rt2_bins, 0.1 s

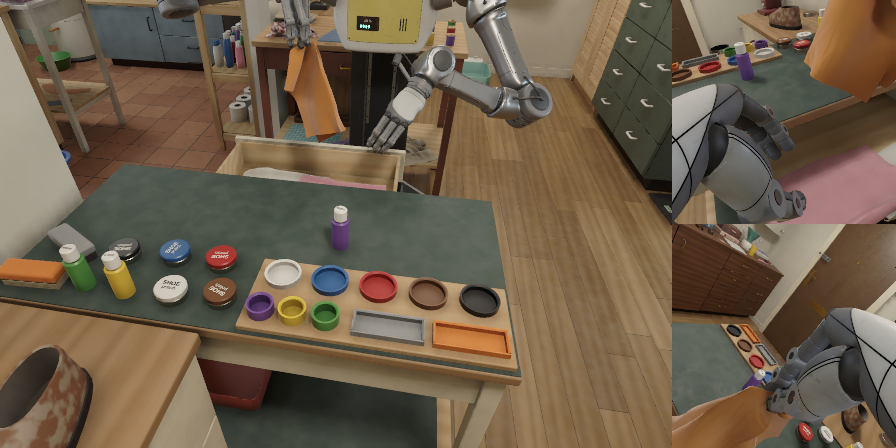R 582 -147 1108, 29 18 -94, 79 51 34, 0, tips 17 42 135, 26 54 136, 10 55 137, -11 51 132. L 519 19 857, 2 -48 -88, -98 15 -10, 42, tips 14 -22 134, 25 -80 135, 6 -80 135, -11 -81 131. Base. Camera 1506 62 1376, -77 -11 -63, -15 99 0

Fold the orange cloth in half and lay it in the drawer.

0 129 128 131 127 128 136 255 128 128 128 128 128 128 128 128 128 128 128 128 130 128 129 116 131 125 152 128 128 128 128 128 128 128 128 128 128 128 128 128 128 128
